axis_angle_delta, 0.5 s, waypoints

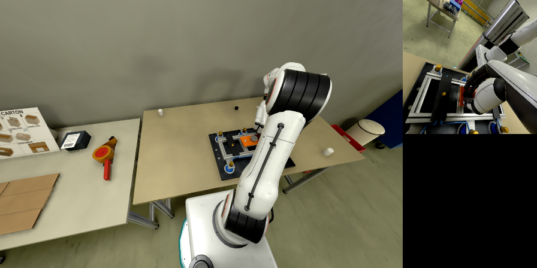R 413 -288 135, 0 0 -100, -93 37 0, 22, tips 18 44 176, 34 87 178, 9 89 179, -14 59 81, -31 59 73. Base. Camera 16 140 726, 62 -12 -78, -19 -98 0

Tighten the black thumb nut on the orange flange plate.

position: 0.0 0.2 0.0; rotation: -0.01 -0.01 1.00 53.6; gripper: 3.7; thumb: 0.0 -0.7 0.0; index: -0.1 0.7 0.0; middle: 0.0 0.8 -0.1; ring: 0.0 -0.1 0.4; little: -0.1 0.0 0.4
base: 0.0 0.0 0.0
